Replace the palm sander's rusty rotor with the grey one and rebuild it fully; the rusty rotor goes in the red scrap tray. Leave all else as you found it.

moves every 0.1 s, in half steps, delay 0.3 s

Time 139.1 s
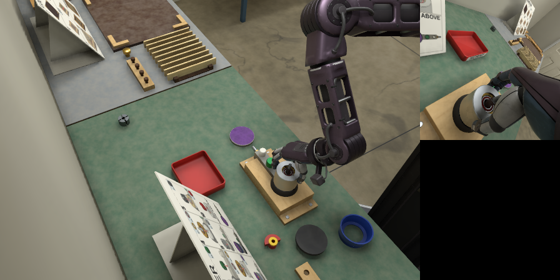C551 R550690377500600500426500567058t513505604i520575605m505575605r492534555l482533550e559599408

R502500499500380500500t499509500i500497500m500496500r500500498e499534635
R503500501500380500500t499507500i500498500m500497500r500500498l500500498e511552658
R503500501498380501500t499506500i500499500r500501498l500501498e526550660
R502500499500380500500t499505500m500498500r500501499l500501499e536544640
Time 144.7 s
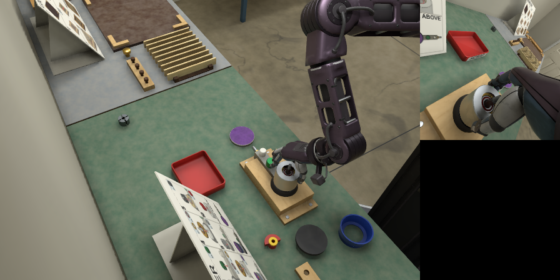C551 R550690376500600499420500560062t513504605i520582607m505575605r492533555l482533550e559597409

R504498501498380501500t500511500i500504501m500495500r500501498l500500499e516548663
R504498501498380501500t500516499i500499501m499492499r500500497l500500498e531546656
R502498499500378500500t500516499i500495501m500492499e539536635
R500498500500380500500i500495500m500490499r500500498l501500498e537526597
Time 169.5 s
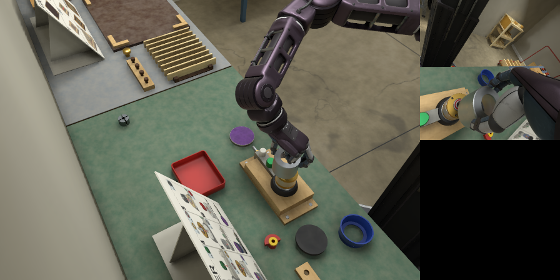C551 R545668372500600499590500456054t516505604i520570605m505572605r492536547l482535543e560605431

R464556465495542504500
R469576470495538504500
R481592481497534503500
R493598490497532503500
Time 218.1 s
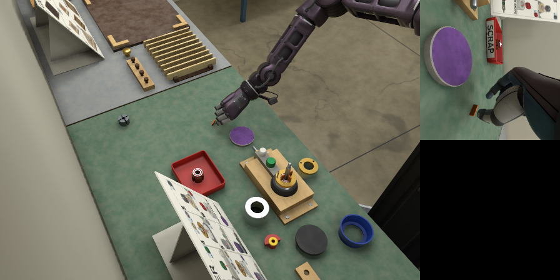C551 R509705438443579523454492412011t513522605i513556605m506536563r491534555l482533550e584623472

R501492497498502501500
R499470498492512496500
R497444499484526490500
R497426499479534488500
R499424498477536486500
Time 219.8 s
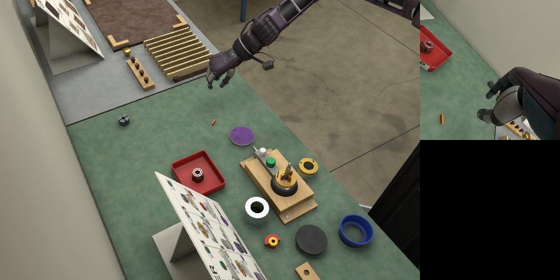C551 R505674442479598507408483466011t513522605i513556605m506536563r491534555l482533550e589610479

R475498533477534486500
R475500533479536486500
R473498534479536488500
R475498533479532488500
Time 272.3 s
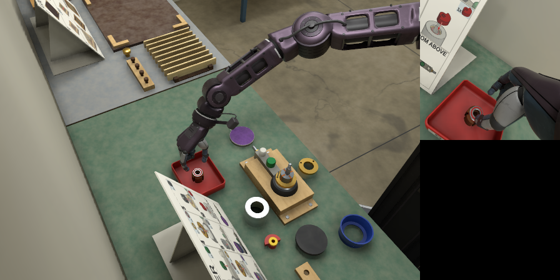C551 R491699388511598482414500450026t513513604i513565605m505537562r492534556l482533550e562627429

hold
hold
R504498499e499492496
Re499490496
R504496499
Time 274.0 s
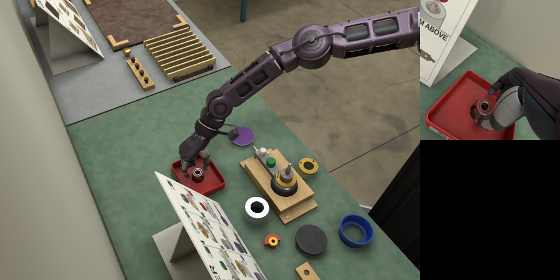C551 R491705388510598482413500451026t513513604i513565605m505537562r492534556l482533550e562631426

Rt500505500i500495500
hold
hold
Rt500504500i500496500
Ri500496500
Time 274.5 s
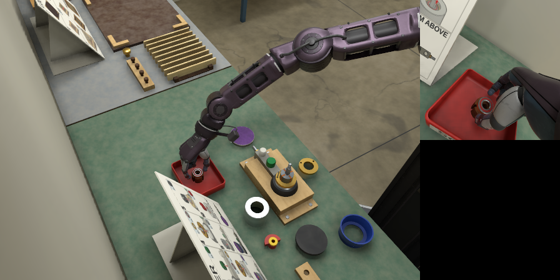C551 R491706388510598482413500451022t513515604i513563605m505537562r492534556l482533550e563632425

Rt500504500i500496500
Rt500504500i500496500
Rt500504500i500496500
Rt500503499i500498499r500500499
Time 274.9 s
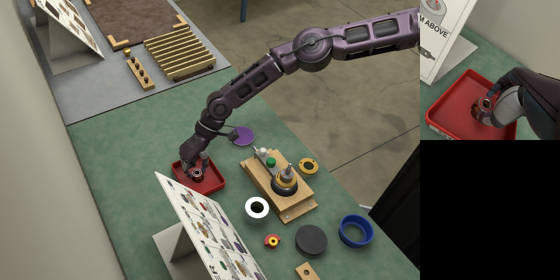C551 R491706388510598482413500451016t513519604i513559605m505537562r492534556l482533550e563632425

Rt501507498i501493498m500500498r500500498l500501498
Rt500507498m500500497r500500497l501500498
Rt500507499l501500498
Rm500500497r500500498l501500498
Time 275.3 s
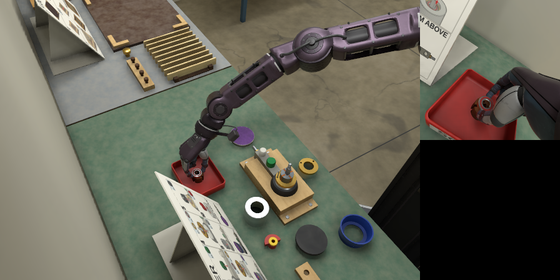C551 R491706388510598482413500451014t513520604i513557605m505537562r492534555l482533550e563632425

Rr500500498
Rm500500497r500500498l500500498
hold
Rm500500498r500500498l500501498
R504496499
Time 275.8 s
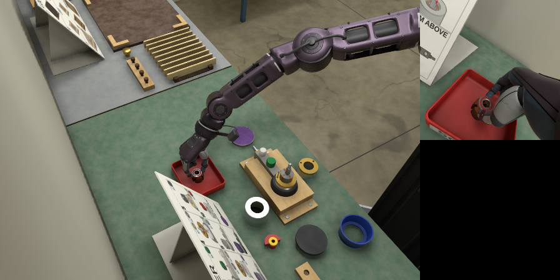C551 R491706388510598482413500451013t513521604i513557605m505537557r492534552l483533546e563632425

R504482499500498500500
R504464499500494500500m500500499r500501499l500501499
R502430499500486500500
R502400499500478500500
R508378498500472500500
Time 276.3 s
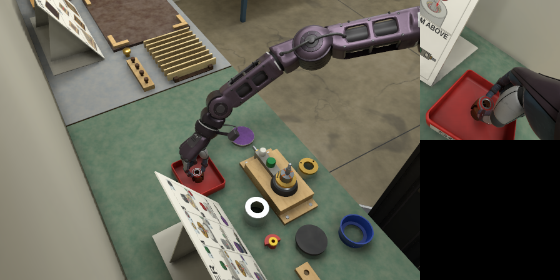C551 R491704388511598482413500451013t513521604i513557605m505537555r492534550l482534544e562631426

R516376497500468500500r500501499
R534396493500464500500
R553422489500460500500
R575452484500456500500
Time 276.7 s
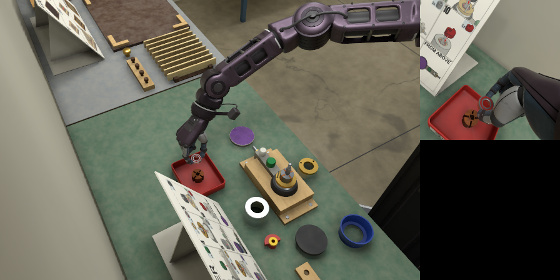C551 R492686388513598484421500438013t513521604i513557605m505537554r492535549l482535544e561621432

R587474483500456500500
R597488482500456500500e514484544
R603494480500456500500
R607498478499456498500
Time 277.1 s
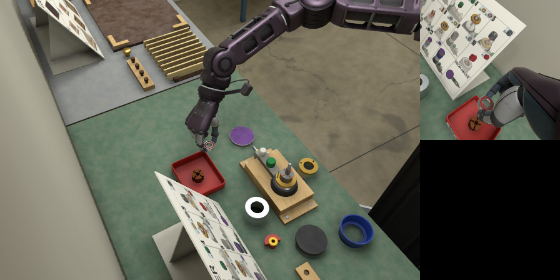C551 R502673386516598488440500420013t513521604i513557605m505537554r492535548l482535544e562612441

R605500479501456497500
R605500479501456497500
R605500479499454498500
R607500478499454498500e507496515
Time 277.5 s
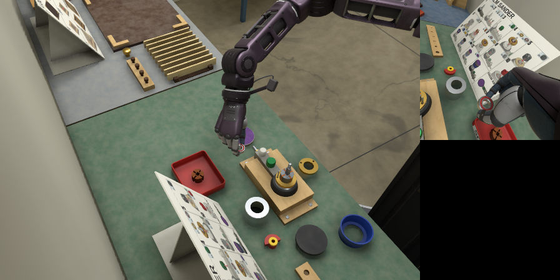C551 R521672383518598493464500407013t513521604i513557605m505537554r492535548l482535544e566609449

R603502480500456500500e503494510
R583514484500466500500
R559528487499476498500
R532528494
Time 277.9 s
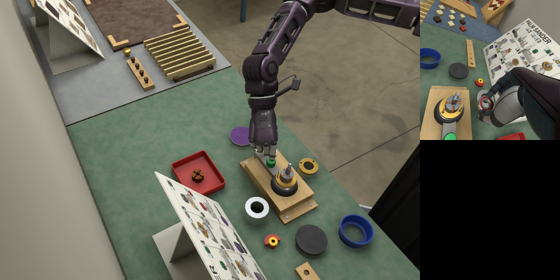C551 R540672379519598499493500400013t513521604i513557605m505537554r492535548l482535544e568609453

R513514496
R504502499500498500500
hold
hold
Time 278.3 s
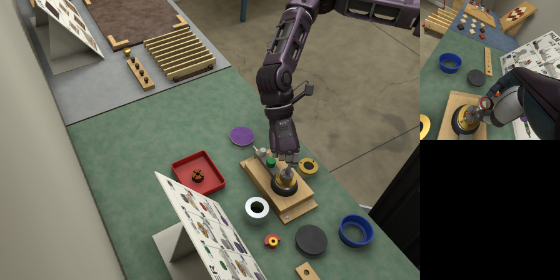C551 R550676378520598502507500400013t513521604i513557605m505537554r492535548l482535544e568610453

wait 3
R501500497
hold
hold
R502500499
hold
hold
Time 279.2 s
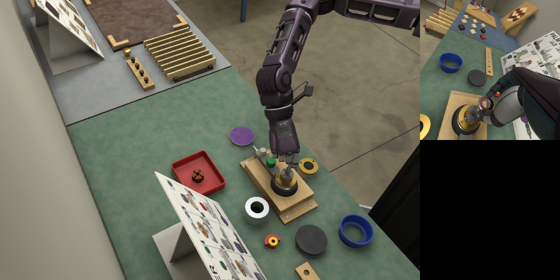C551 R550676377520598502508500400013t513521604i513557605m505537554r492535548l482535544e567610453

R504508499502502499500
R506516498
R505520496
R503518497
R504518499
R502522499
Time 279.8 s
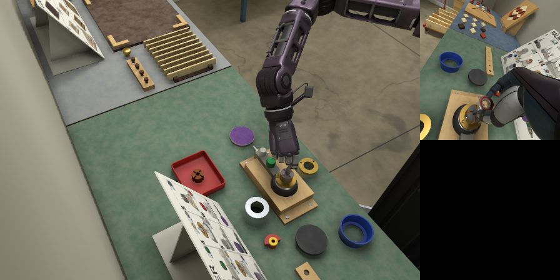C551 R550678377520598502507501400013t513521604i513557605m505537554r492535548l482535544e567610452

R502522499
R501520497
R504522499
R504526499
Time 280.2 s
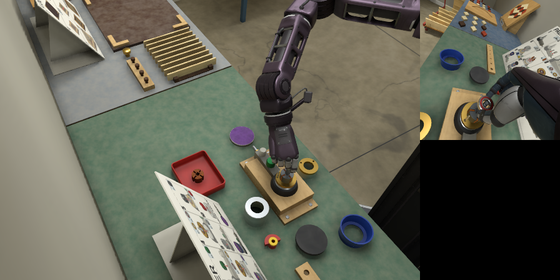C551 R550682377520598502507501400013t513521604i513557605m505537554r492535548l482535544e567612452

R502524499
R502520499
R502512499t501507498
hold
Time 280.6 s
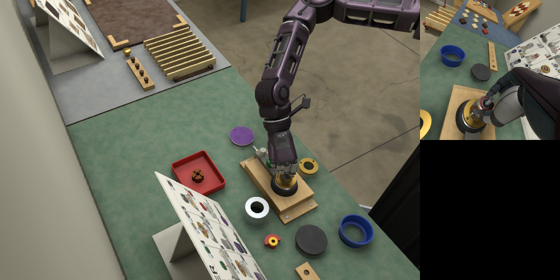C551 R550686377520598502507501400013t513521604i513557605m505537554r492535548l482535544e567615451

hold
hold
hold
Rt501506499i500494499
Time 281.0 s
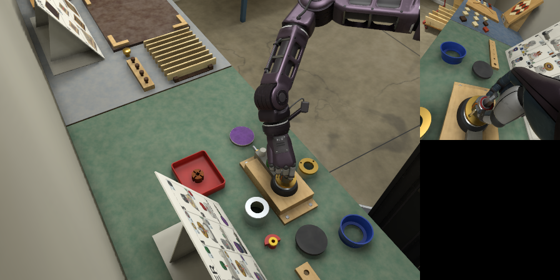C551 R550689377520598502507501400013t513521604i513557605m505537554r492535548l482535544e566616450

Rt500503500i500497500
Rt500499500i501500500
Rt500498500i501502500
Rt500496500i500504500
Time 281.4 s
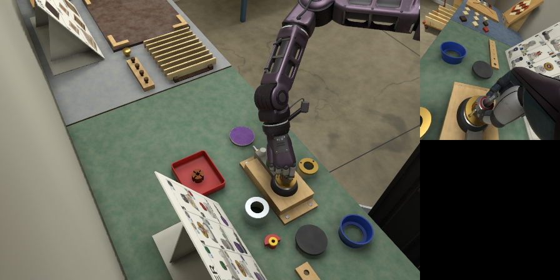C551 R550689377520598502507501400013t513521604i513557605m505537554r492535548l482535544e566616450

Rt500494500i500506500m500500502r500500501l500500501
Rm500500505r500499504l500500503
Rt500496500i500503500m500500505r500499503l500499503
Rm500500505l501498504
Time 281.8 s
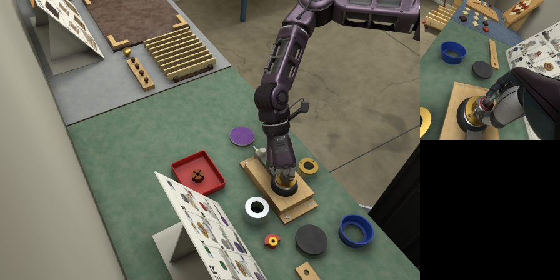C551 R550689377520598502507501400017t513519604i513560605m505537554r492535548l482535544e566616450

Ri499501500r500500502
Rm500500502l500499502
R502482499l500500502
R502454499m500500501r500500502e504472511
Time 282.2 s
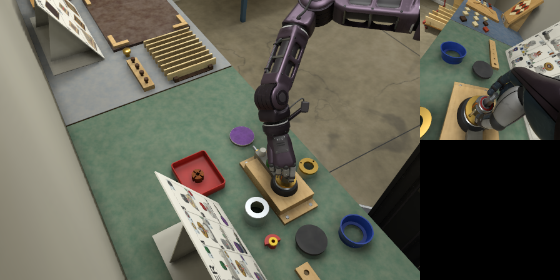C551 R550689377520598502507501400024t513514604i513564605m505537560r492534551l482534547e566616450

R502432499e505462515
R503422497
R504440499r500499501
hold
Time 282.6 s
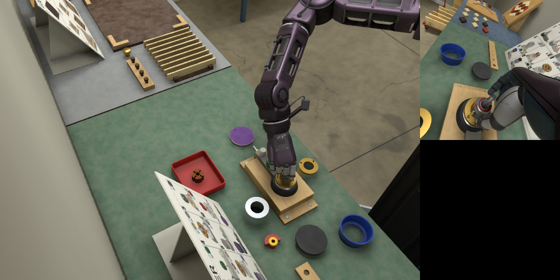C551 R550686377520598502507501400025t513513604i512565605m505537562r492534554l482533550e567614451

R502492499
hold
hold
hold
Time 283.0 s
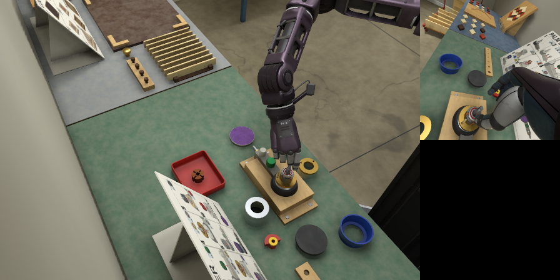C551 R550675377520598502507501400025t513513604i512565605m505537562r492534555l482533550e568609453

Rt500497501i501504501m500500505
Rt500489501i502511501m499504520
Rt500482500i504518500m499523537
Rt500481498i506518498m500543536
Rt500486498i504511498m501548521
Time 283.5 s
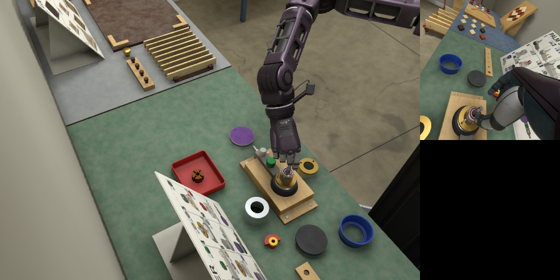C551 R550675377520598502507501400028t513511605i513568606m505536565r492533555l482533550e568609453

Ri503506499m501529505
Rm501514499
hold
R509498503t500506501i500495501m500495500
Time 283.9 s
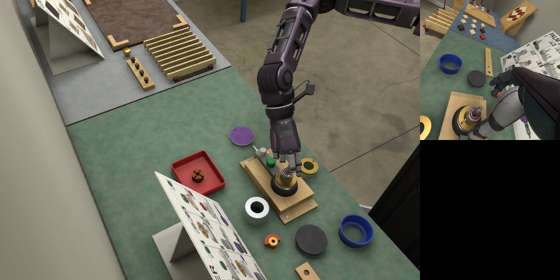C551 R550675377520598502507501400076t513492604i518587605m505575606r492533555l482533550e568609453

R536498526500502506500t500509501i500495500m500494500
R564502549500506513500t500508501i500496500m500494500
R581514564499508517500i501500499m500496500
R581528562499506517500i501503498
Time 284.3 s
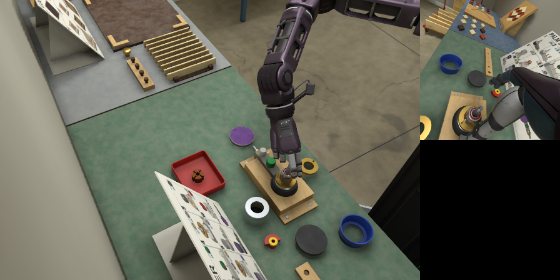C551 R551675378520598502507501400079t513493604i519584606m505585605r492533555l482533550e569609455

R566546550499504515500i501503498
R549560535500504513500i500505498
R534574521499504511500t500505500i500506498m500498500
R520580510499504509500t499500500i500503498m500500501
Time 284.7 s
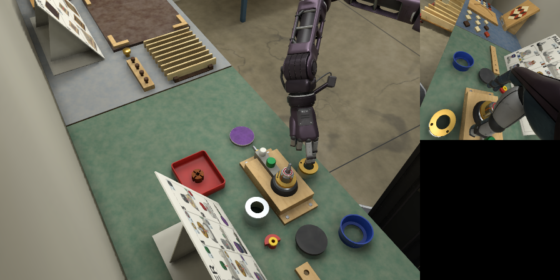C551 R564678389509600501502501400068t513499604i520579607m505580605r492533555l482533550e580610470

R510584505500502506500t500499500i500503498m500501500
R504576501500502506500i500502498m500501500
R503550497i500503498
Ri501503498
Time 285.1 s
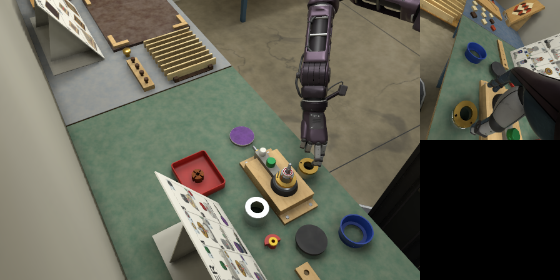C551 R570690393503600500500500400066t513501605i520580607m505579605r492533555l482533550e581613471

Ri501503498
R502498499t500503500i500507498m500499500
Rt500508501i500505499m500496500r500501498l500500498
R500512500501502502500t500512501i500501500m500494500r500500497
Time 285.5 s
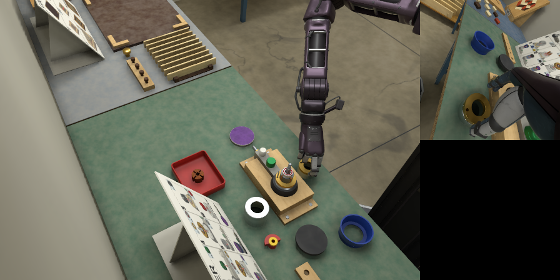C551 R570701394500600500499500400068t513499605i519579607m505580605r492533555l482533550e579617468

R499532498501506502500t500497500i500501499m500501500r500500501l500500501
R501544497500508500500i500500499
R503540497i500501499m500504500l500500501
R501526497i501503498
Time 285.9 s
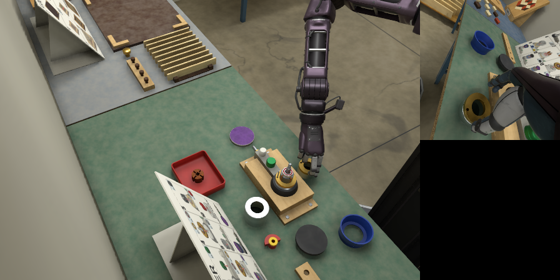C551 R570701394500600500499500400061t513506605i520582606m505576605r492534554l482533549e579617468

Ri501503498
Ri500504498
Rt500502500i500507498m500498500
Rt500507501i500504499m500496500r500500498l500500499
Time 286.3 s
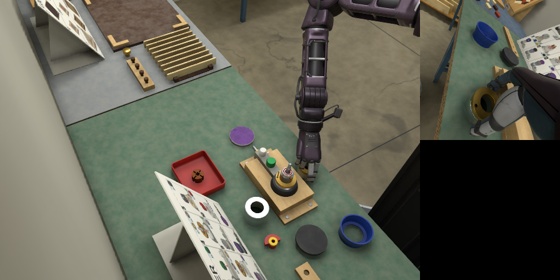C551 R570709394500600500495500400067t513499605i519579607m505580605r492534556l482533550e578621466

Rt500503500i500503499m500495500r499500500l501500500
Rt500502500i500501499m500495500
Rt500500499i500502499m500495500r500500501l500500501
Rt500502499i501503498m500495500
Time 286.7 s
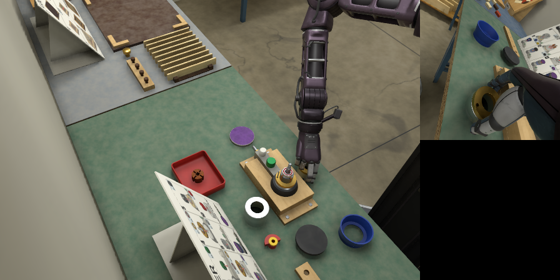C551 R570709394500600500495500400064t513503605i520581607m505577605r492534555l482533549e577621465

Ri501503498m500495500
Rt500504500i501505498m500495500
Rt500505500i500508498m500495500
Rt500501500m500495500
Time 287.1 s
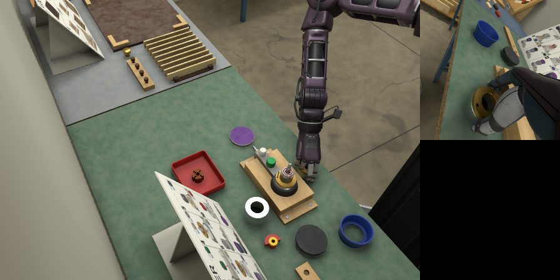C551 R570709394500600500495500400058t513504604i520579607m505571605r492534556l482533550e577621465

Rt500504500i500504499m500498499
Rt500509500i500498501m500497499r500500498l500500498
Rt501514500i500495502m500495499l501500498
Rr500500497
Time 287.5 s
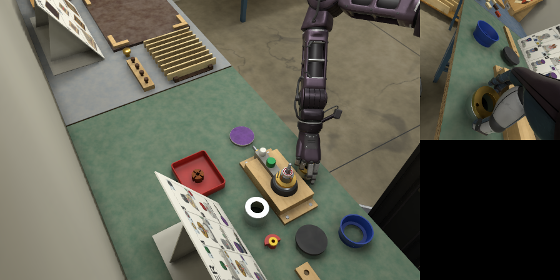C551 R570709394500600500495500400059t513505604i520586605m505567606r492534556l482533550e577621465

Ri500497501m500493499l501500498
Rt500510499i500498500m500492498r500500498
R503500497m500492498r500500498l500500498
Rt500509499i500499500r500500498l500500498
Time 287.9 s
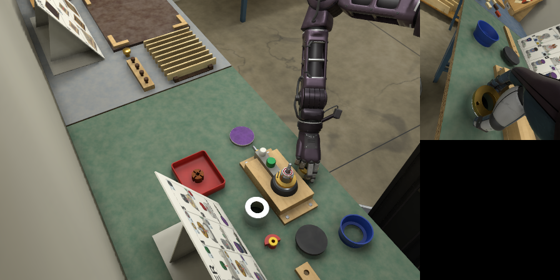C551 R570709394500600500495500400051t513510605i520580607m505568605r492534553l483533548e577621465

Ri500499500r500500498
Rt501510499m500492499r500500498l500500498
Rm500491499r500500498
Rr500501498
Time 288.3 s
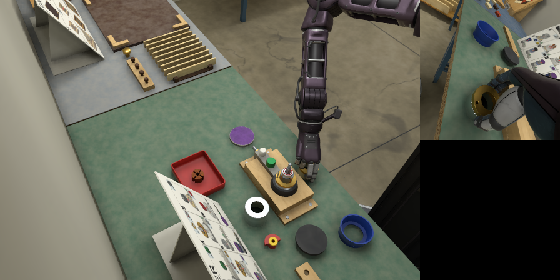C551 R570709394500600500495500400048t513512605i520579607m505566605r492534551l483533546e577621465

Rm500491498l500501499
R501496497t500510499i500499500m500490498
R501486497
R501468497501498502500r499501499l500501499
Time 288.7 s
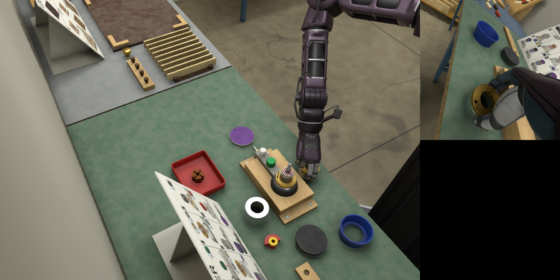C551 R570709394500600500495500400047t513512605i520577607m505566606r492534548l482533544e578621465

R501438497501494502500
R502410499500490500500
R504390499500486500500
R503380497500484500500
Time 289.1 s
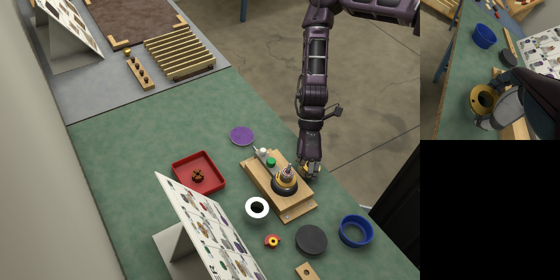C551 R570703394499600500497500400048t513511605i520576607m506567606r491535547l482535543e579618467

R494380489500482500500
R481390481500478500500
R456414462502472499500
R431440442502468499500
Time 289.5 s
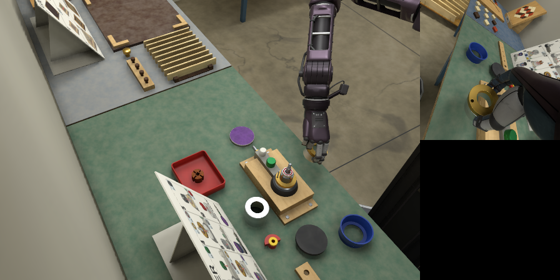C551 R569682393499600500506500400050t514510605i520576607m506568607r491535547l482535543e584611474

R416468428502468499500
R418492428500472500500
R441516447500480500500e450496428
R467528469500488500500e470500451
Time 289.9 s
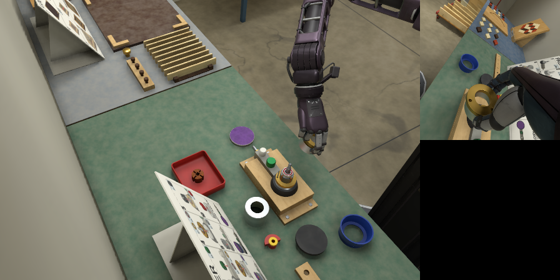C551 R558669384499600501526501403050t514510605i520576607m506568607r491535547l482535543e575608464

R488520487e486500477
R499508496e496502493
hold
hold
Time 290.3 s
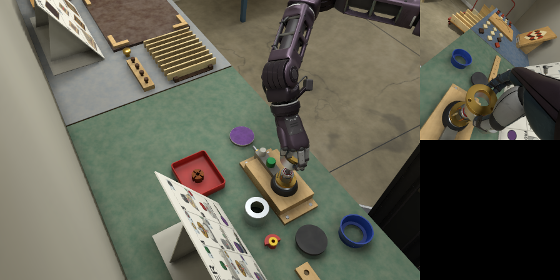C551 R549673377500600501535501406050t514510605i520576607m506568607r491535547l482535543e568608454

R502498499500500500500
R500494500503500491500t499518497i500497500m500486496r500501500
R497492499506500479500t499520497i500496500m499485496
R497490497508500472500m499485495
